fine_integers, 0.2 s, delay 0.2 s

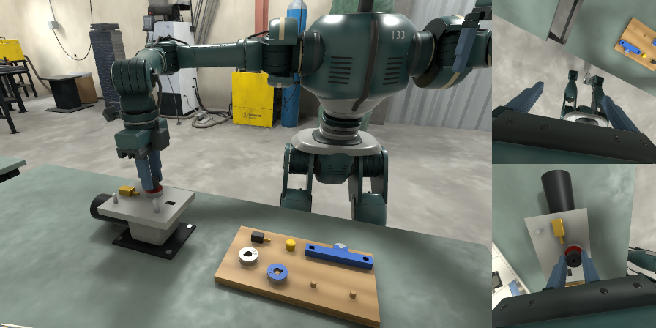R 393 -478 136, 0 0 -100, -99 14 0, 26. L 310 168 361, 0 0 -100, 0 -100 0, 110. Base. Camera 869 -229 420, -89 -9 -44, -10 100 0
39260,-47833,13601,20546,-23742,-24,2644,30991,16793,36075,-31405,-23,-12,11000,0,0,0

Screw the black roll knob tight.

39258,-47835,13501,7150,-30584,-27,0,30978,16793,36079,-31404,-25,-14,11000,-7,-8,0
